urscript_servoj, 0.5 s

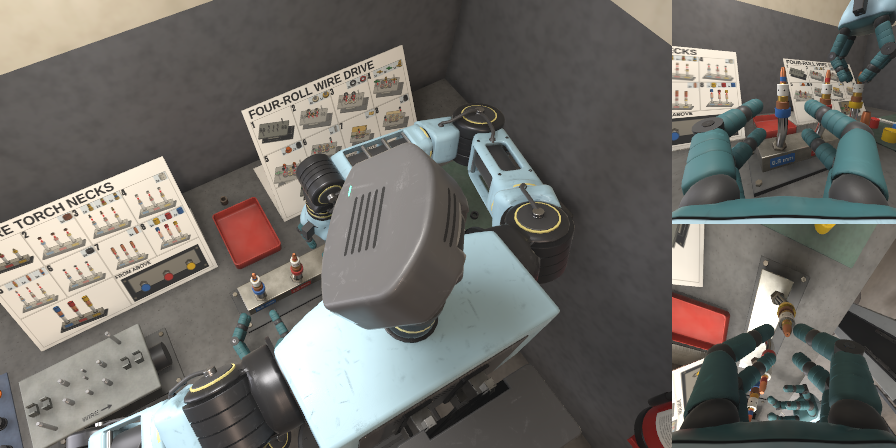R joints 72 28 -82 118 -105 96 68, 350 -34 177, 0 1 -100, -93 -36 0, 19, tips 18 -18 131, 19 17 131, -19 17 131, -19 -17 131. L joints 29 55 -121 112 -101 -91 -141, 290 151 120, 90 -38 22, -39 -92 0, 42, tips 19 29 131, 19 -30 132, -19 -29 131, -19 29 131. Torso joints 779. Base. Camera -88 165 1079, 45 -23 -86, -49 -87 -2
servoj([1.2535, 0.4835, -1.4302, 2.0673, -1.8243, 1.6827, 1.1846]) # right
rq_move(212) # right
set_thumb([0.018, -0.018, 0.131]) # right
set_index([0.019, 0.017, 0.131]) # right
set_middle([-0.019, 0.017, 0.131]) # right
set_ring([-0.019, -0.017, 0.131]) # right
servoj([0.5102, 0.9672, -2.1060, 1.9479, -1.7677, -1.5947, -2.4553]) # left
rq_move(159) # left
set_thumb([0.019, 0.029, 0.131]) # left
set_index([0.019, -0.030, 0.132]) # left
set_middle([-0.019, -0.029, 0.131]) # left
set_ring([-0.019, 0.029, 0.131]) # left
set_torso([0.779])
set_base([0.000, 0.000, 0.0000])

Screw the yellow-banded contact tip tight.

servoj([1.2821, 0.4971, -1.4613, 2.0987, -1.8053, 1.6650, 0.7532]) # right
set_thumb([0.019, -0.018, 0.131]) # right
set_index([0.019, -0.029, 0.131]) # left
set_middle([-0.019, -0.028, 0.131]) # left
set_base([0.000, 0.000, -0.0003])
